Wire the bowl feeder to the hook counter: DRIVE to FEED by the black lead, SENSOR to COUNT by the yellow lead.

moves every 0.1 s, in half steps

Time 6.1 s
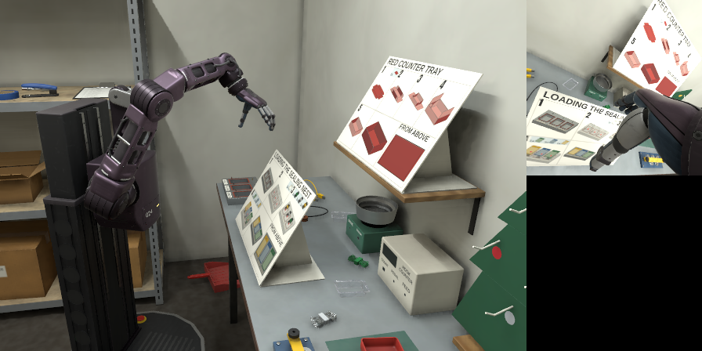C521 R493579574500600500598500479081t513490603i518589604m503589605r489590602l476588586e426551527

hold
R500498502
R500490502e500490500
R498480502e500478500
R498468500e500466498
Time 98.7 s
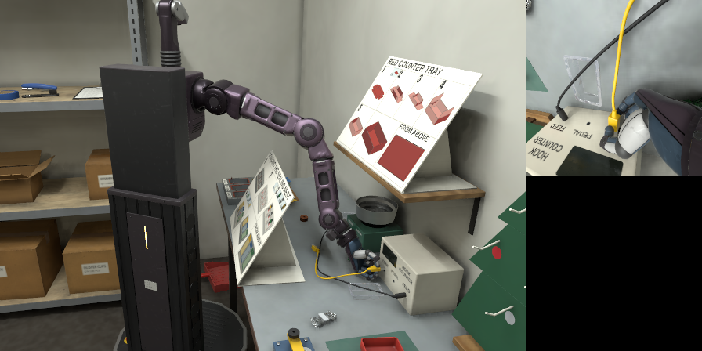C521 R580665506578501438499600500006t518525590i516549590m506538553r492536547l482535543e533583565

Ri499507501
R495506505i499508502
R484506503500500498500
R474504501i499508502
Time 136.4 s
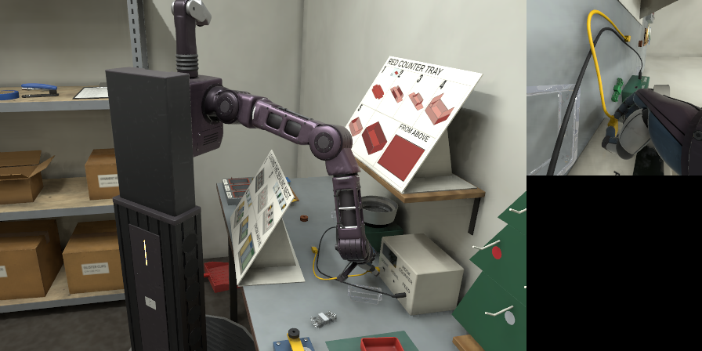C521 R576667509570570511477508597005t515526591i515549592m505538553r492536547l482535543e540573508

R504500505
R507498505
R508498503
R510498502
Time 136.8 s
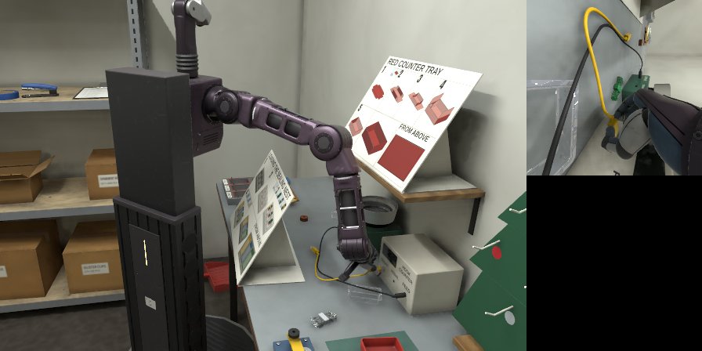C521 R578668509570570511477508597005t516525591i515549592m505538553r492536547l482535543e540573508

R509498505t501517491
R511496504
hold
hold
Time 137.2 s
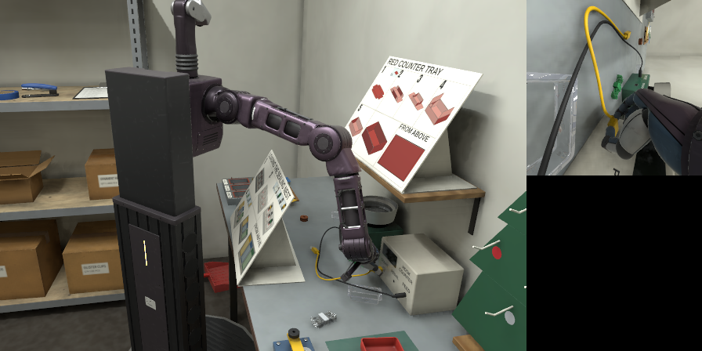C521 R579667509570571511477508597005t516525591i515549592m505538553r492536547l482535543e540573508

hold
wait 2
Rt500509496i502491495
Rt499500500i500499500
Rt500498500i500502500
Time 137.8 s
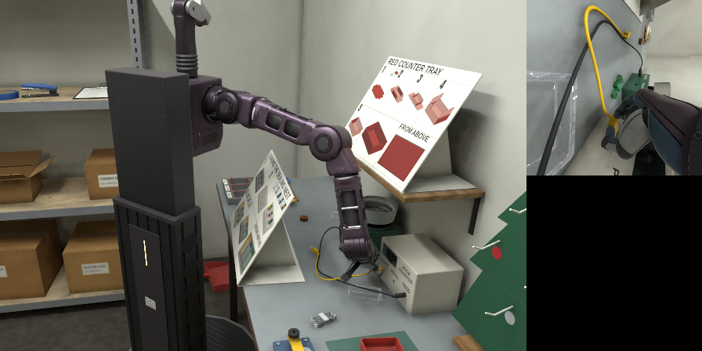C521 R579667509570570511477508597005t516525590i515549592m505538553r492536547l482535543e540573508

Rt500497500i499503500
hold
hold
R494498501t500502500i500502500m500499503r500499502l500499502
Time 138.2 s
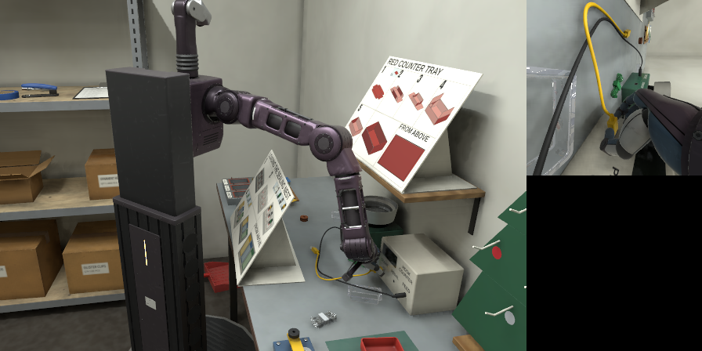C521 R579667509570570511477508597010t516522590i515552592m505538553r492536547l482535543e540573508

R485498496t499502500m500499506r500498505l500499504
R477496493t499502500m500499507r500499505
R474494492m500500505
R481496493m500500504r500500502l500500501
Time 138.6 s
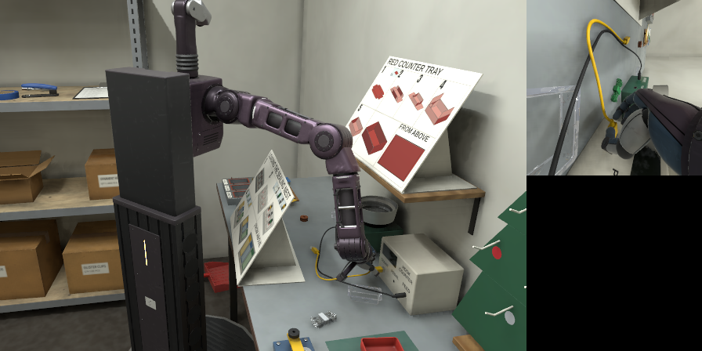C521 R575667508570570511477508597008t515524591i515553592m505536560r492534552l482534547e540572507

R490498498r500500502l500500501
Rl500500501
Rr500500502l501499503
hold
Rt499505500i500495500
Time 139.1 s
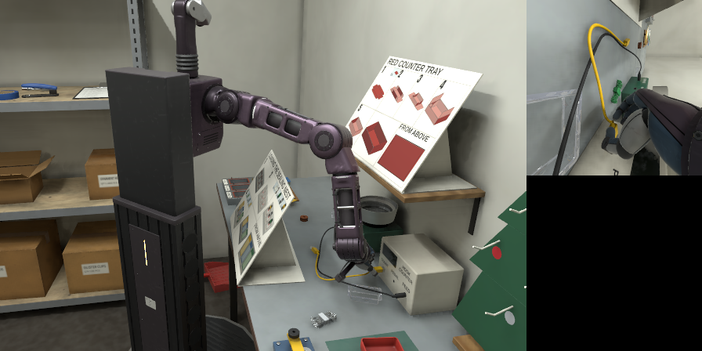C521 R575667507570570511477508597007t515525591i515553592m505536562r492534555l482533550e540572507

hold
Rt500504500
hold
Rt501499499i501497498
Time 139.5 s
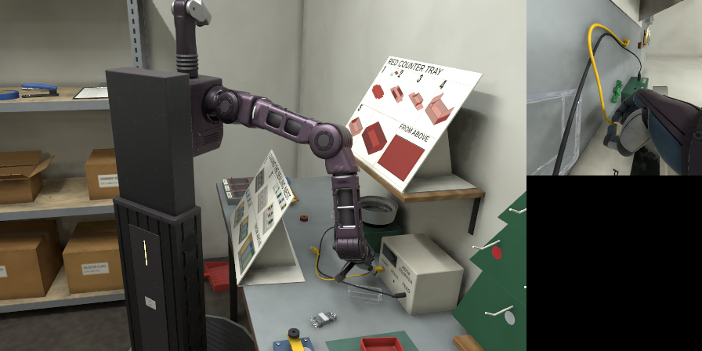C521 R575667507570570511477508597001t515529591i515549592m505536562r492534555l482533550e540572507

Rt501505497i502493496m500500499r500500499l500501499
Rt501511494i502488493m500500497r500500497l500500498
R503500501t499501501i499502501m500500501r500500501l500500501
R506500504i498506503l500500501
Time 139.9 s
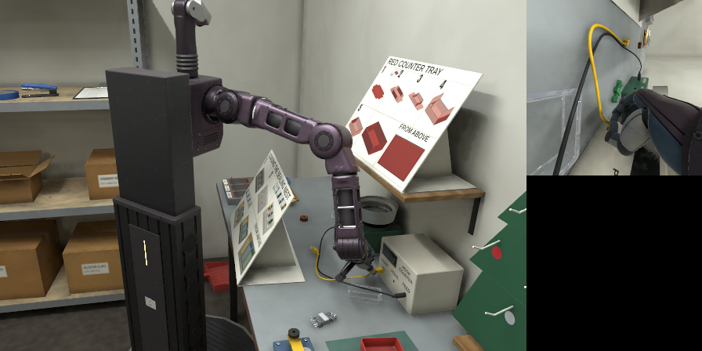C521 R575667507570570511477508597000t515534588i518543589m506536560r492534554l482533549e540572507

R509500505r500500502
R512500507t500498501i498505503
R512500506
R517498507
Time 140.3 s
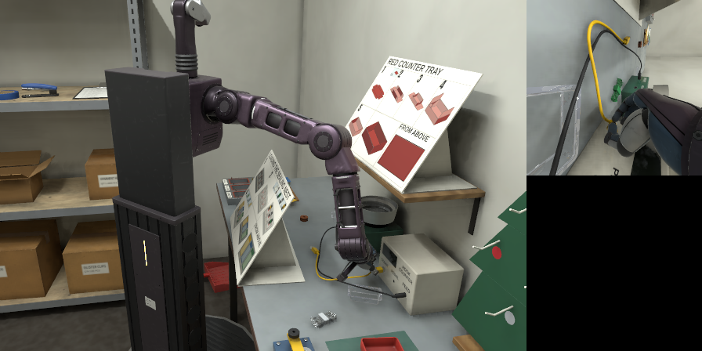C521 R576667508570571511477508597000t515531590i515548591m506536563r492534556l482533550e540572507

R520498508
R522498509t499498501
R527498509t499498502
R524500508
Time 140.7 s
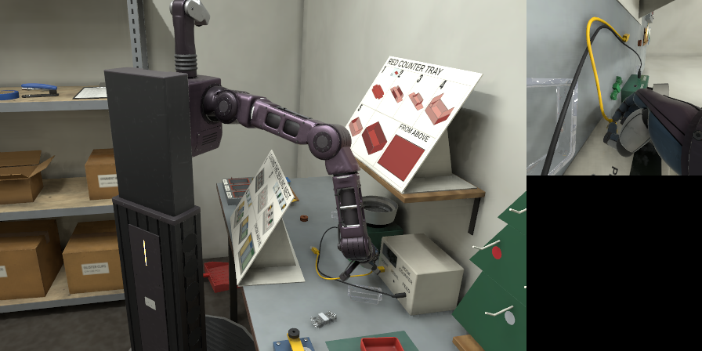C521 R577666508570571511477508597000t516531589i515549590m506536563r492534556l482533550e540572508

R526498508t499498502
R526500508t499503499i501496499m500500498r500500499l500500499
R526500508t500508497i502492497m500500497r500500497l500500498
Rt500513494i502487494
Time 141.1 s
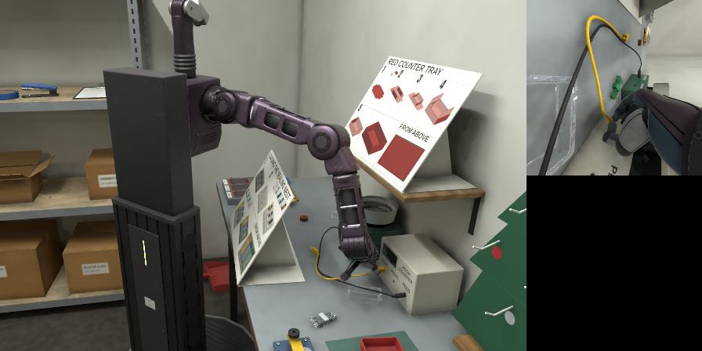C521 R578666508570571511477508597000t517532588i517548589m506536560r492534554l482533549e540573508

Rt500515493i502486493m500500497l501500498
Rm500500497r500500498l501500498
Rr500500498
R524500508m500500497r500500498l500500498
R525502510
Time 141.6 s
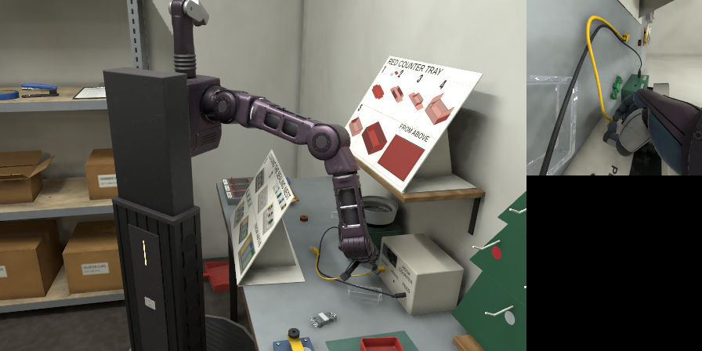C521 R578666508570571511477508597000t517532588i516548589m506537556r492534551l482533546e540573508

R527504509t500514493i502487493m500500497r500500498l500500498
R527506509
R528506511
Rt500515493i502486493m500501499r499501498l500501499
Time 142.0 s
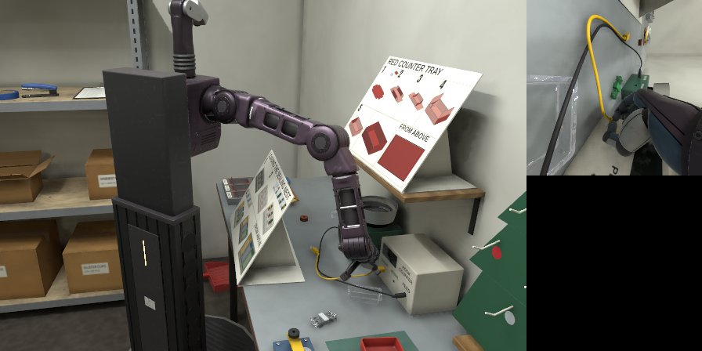C521 R578667508570571511477508597000t517532588i517548589m506537554r492534549l482533545e540573508

hold
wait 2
R529504510t500508497i501492497
R530504512t501500500i500499500
Rt500498500i500502500
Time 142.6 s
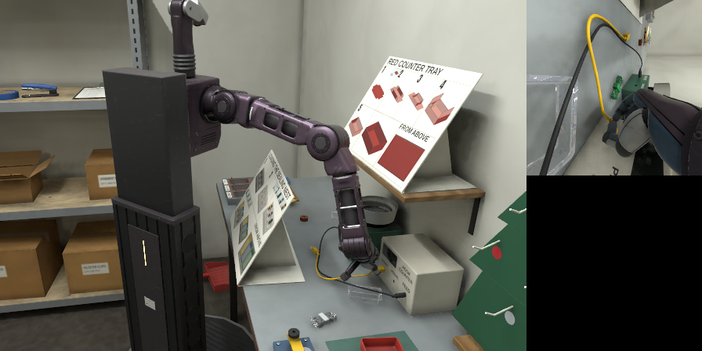C521 R578667509570571511477508597000t518531586i517547587m506537553r491535548l482534544e540573508

R529502510t500496502i500505501
R524496508t499495502i499506502
R520488508
R509474509t497495504i498506505
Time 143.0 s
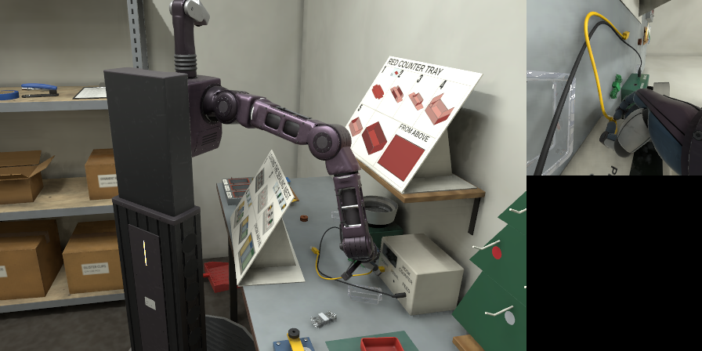C521 R579666509570571511477508597003t520528586i517550586m506537553r491535548l482534544e540573508

R495460507t496495504i498506506
R476452505i500502502
R456454501i500501500m500499504r500499503l500499503
R461462501t499498501i500501501m500500505
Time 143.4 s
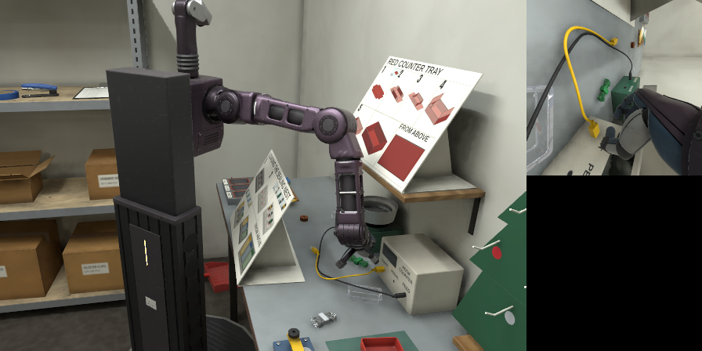C521 R574657510570570511477508597009t516524589i515554590m506537555r491534549l482533545e542563509

R472476502t499498501i499502501m500500505
R487490504m500500505r500501504
R495496503l500500501
Rm500500503r500500503l500500501
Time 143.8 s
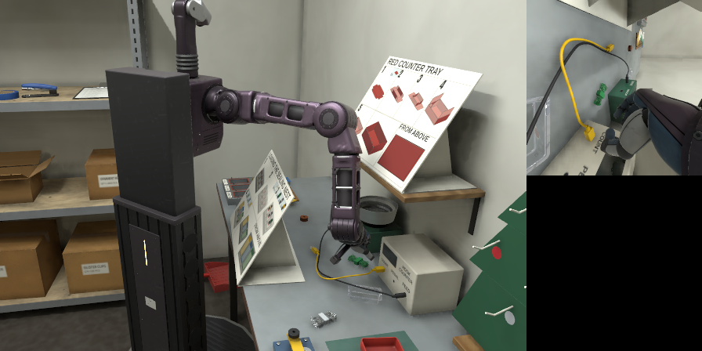C521 R571655510570570511477508597011t515523590i515556591m506537561r491534553l482533547e542559509

Rr500500502l500500501
Rl501500501
Rr500500501l501500501
R499500503l501500501
Rl500500502
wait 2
B498500503
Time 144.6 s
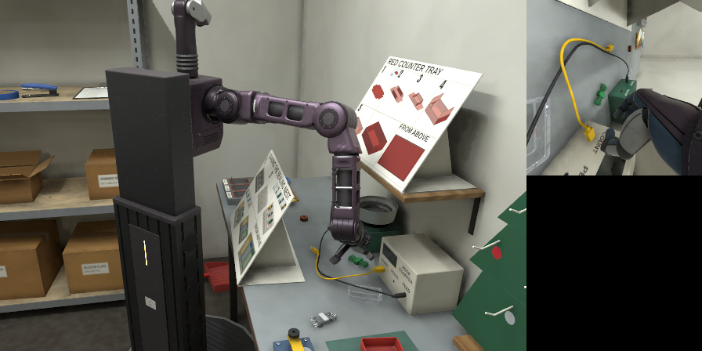C521 R571655510570570511477508597011t515522590i515556591m506537562r492534555l482533550e542559509

B491501513
B482502528
B472502543
B464503555
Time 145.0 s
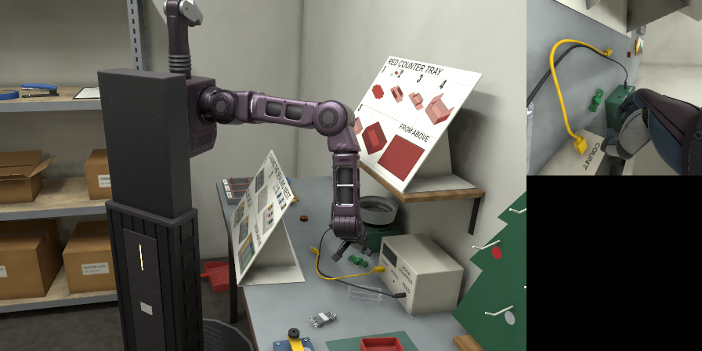C521 R570655516569570517468508594011t515522590i515556591m506537562r492534555l482533550e541559512

B457503565
B453503571
B450503576
B449503577
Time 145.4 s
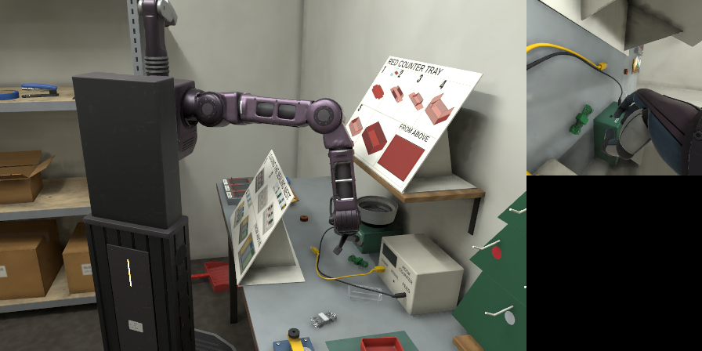C521 R566655527565570529452508587011t515522590i515556591m506537562r492534555l482533550e538559519

B451502574
B456502566
B462503557
B470503546
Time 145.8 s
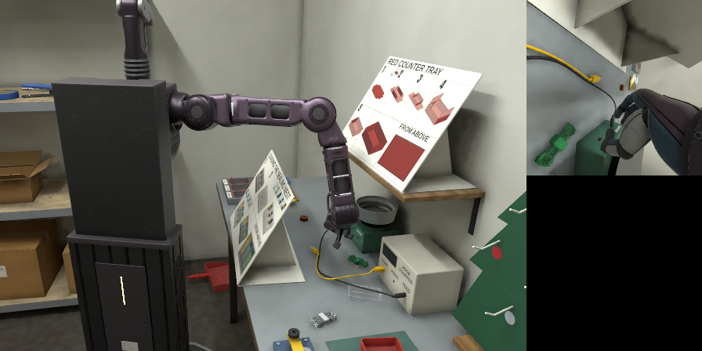C521 R558655539557570543434508575011t515522590i515556591m506537562r492534555l482533550e533559524

B478502534
B488501519
hold
hold
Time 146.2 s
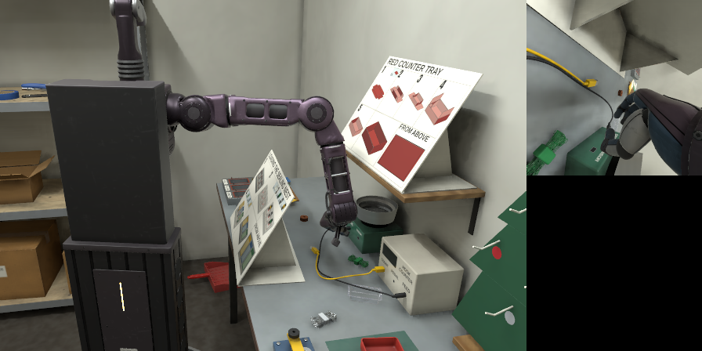C521 R556655541555570545431508572011t515522590i515556591m506537562r492534555l482533550e531559526

hold
hold
hold
R494502501500494500500t499497500i499503500
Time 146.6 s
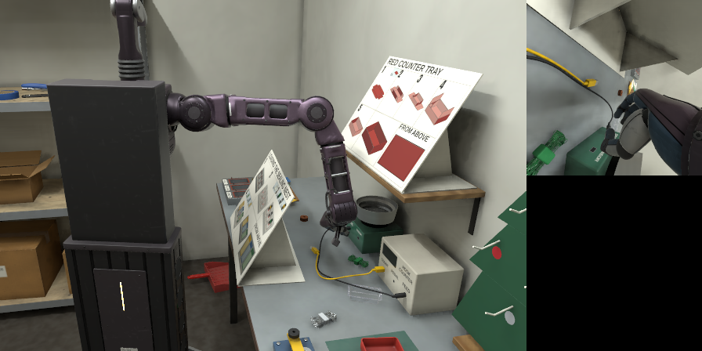C521 R556655541555570545430508571012t515522590i515556591m506537562r492534555l482533550e531559526

R488506503498486502500
R480512502496472504500
R472516503495460506500
R467520505495452508500
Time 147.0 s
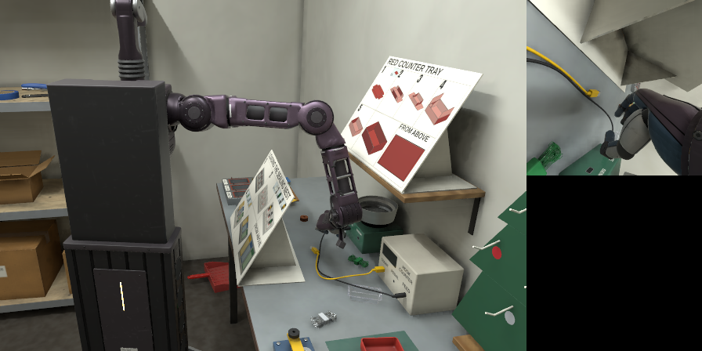C521 R551658542541573555416507554016t514520590i514559591m506537562r492534555l482533550e531562526

R465520505495448508500
R463522507493446509500
R463522509493446509500
R465522507493448507500
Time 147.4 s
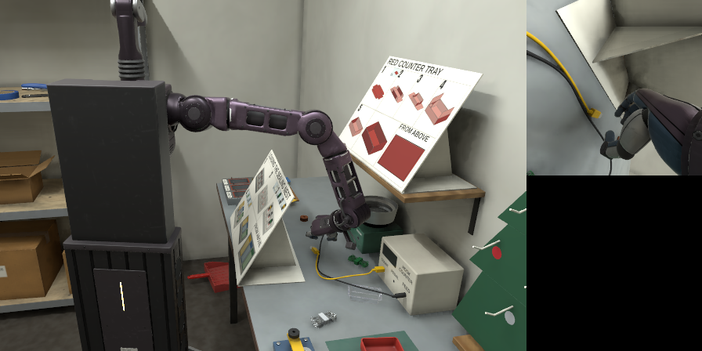C521 R544663543514577562402503518016t514520590i514559591m506537562r492534555l482533550e531567525

R471518505495454506500
R479514506495466506500
R486508505498478504500
R490502503498490502500
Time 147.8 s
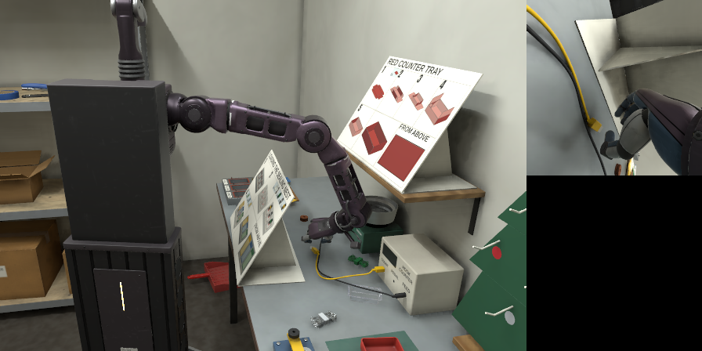C521 R540666544498579562400500496016t514520590i514559591m506537562r492534555l482533550e531572525

hold
hold
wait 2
R495508512500498500500
R492516525500496500500
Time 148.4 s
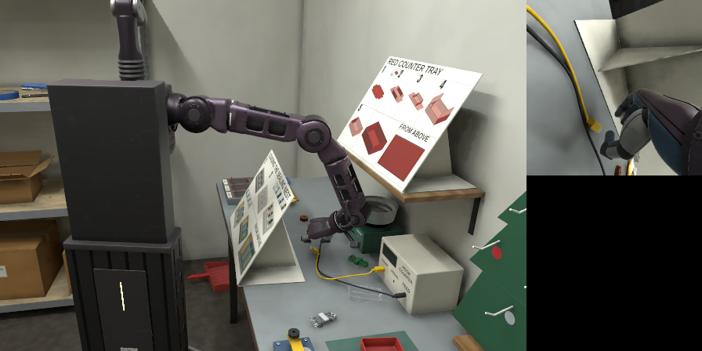C521 R539666545497579561400500495016t514520590i514559591m506537562r492534555l482533550e530572526

R488528539500496500500
R486534545500496500500
R489534537
R494528520500498498500
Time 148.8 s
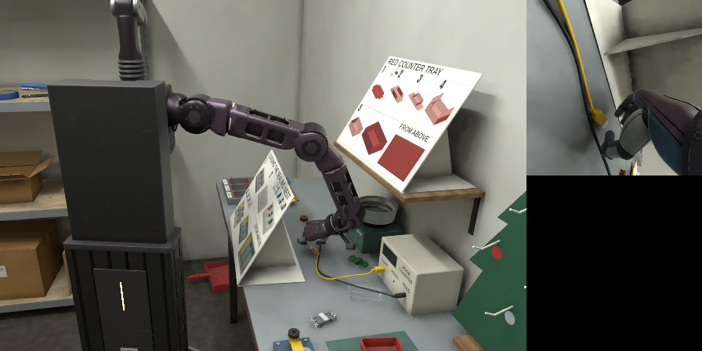C521 R537672553495579561400499492016t514520590i514559591m506537562r492534555l482533550e529579527

R497520506
R498512498
R501504490
R504500482
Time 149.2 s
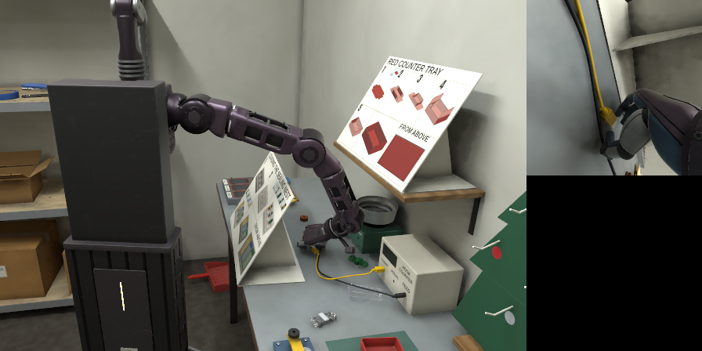C521 R537676553495579562400500492016t514520590i514559591m506537562r492534555l482533550e528583527

R508498479
R508498479
R510498479
R510498481
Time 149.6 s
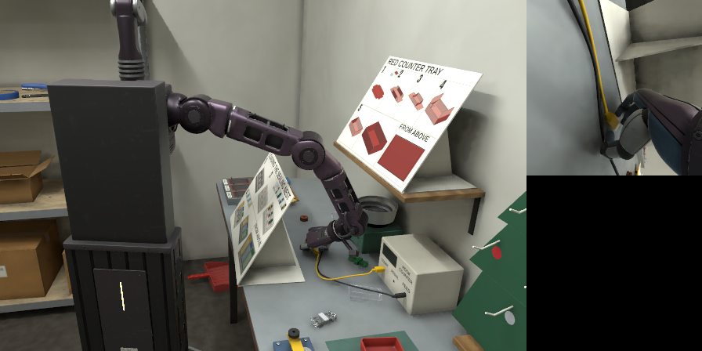C521 R540675548495579562400500492016t514520590i514559591m506537562r492534555l482533550e528584526

R507498485
R503498490
hold
hold
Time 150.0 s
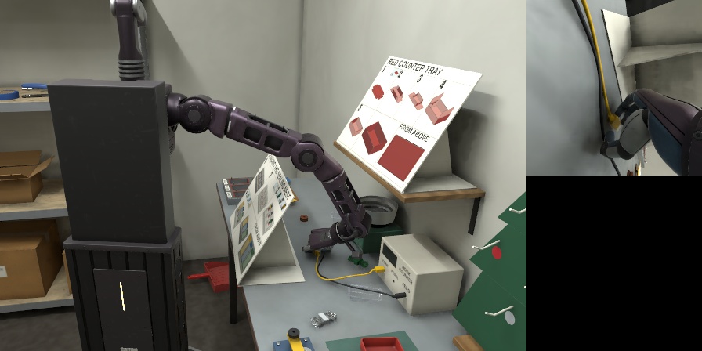C521 R541675545495579562400500492016t514520590i514559591m506537562r492534555l482533550e527585525

hold
R498498500
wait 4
R498500498
R498500496
R499500494
R498500496
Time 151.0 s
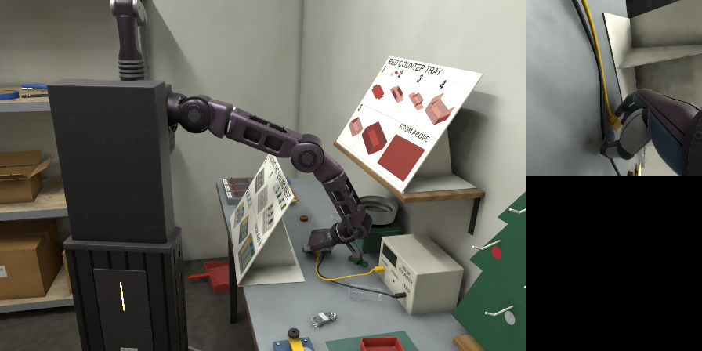C521 R541675544495579562400500492016t514520590i514559591m506537562r492534555l482533550e527585525

hold
hold
R498498500t501505500i501495500
hold
